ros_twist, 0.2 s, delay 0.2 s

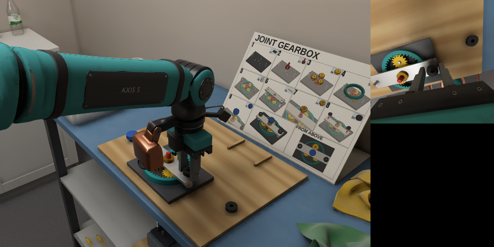R 504 -29 68, 0 0 -100, -34 -94 0, 35. Camera -35 -408 591, 70 50 -51, 58 -81 -1

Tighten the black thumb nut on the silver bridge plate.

twist: {linear: {x: 0.001, y: 0.002, z: 0.000}, angular: {x: 0.00, y: 0.00, z: 0.00}}
gripper: {position: 0.018}
